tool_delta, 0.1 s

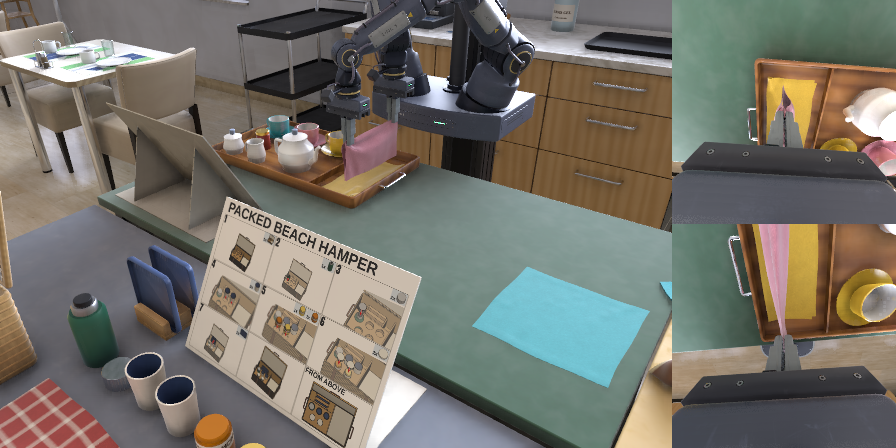R 148 549 1525, 1 100 0, -76 1 64, 2. L 16 550 1367, 0 100 0, -76 0 65, 2. Base. Camera 711, -2 51 86, 100 3 0

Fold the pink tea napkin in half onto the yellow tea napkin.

R503525500500500500498 L503524500500500500500
